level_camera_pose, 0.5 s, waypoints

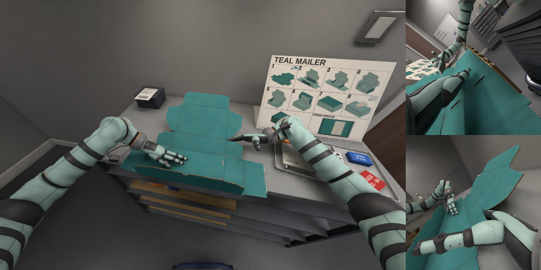R 134 398 294, -59 33 -73, -72 19 67, 81, tips 68 -22 80, 17 120 83, 3 129 86. L -150 452 286, 15 99 -2, -98 15 11, 26, tips 46 -88 62, 23 -121 81, 3 -131 83. Base. Head 0 31. Camera 1267, 0 72 70, 100 0 0
R534599323441533427428519567081t500500500i500500500m500500500 L463613321515599498402515511026t500500500i500500500m500500500 B500500500 E500500

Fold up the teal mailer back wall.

R532596319446545429426514566081i505501499 L463615321510599498401510512010i499506506m502520517 E499500
